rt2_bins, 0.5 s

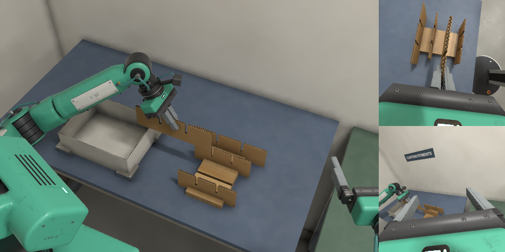R 449 -475 1360, 89 44 -14, 44 -90 -3, 110. L 638 16 1047, 0 -51 -86, -100 2 -1, 5. Base. Camera -119 -377 2013, 60 27 -75, 41 -91 0

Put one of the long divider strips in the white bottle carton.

0 128 128 128 128 128 128 0 138 218 129 132 128 127 255 128 128 128
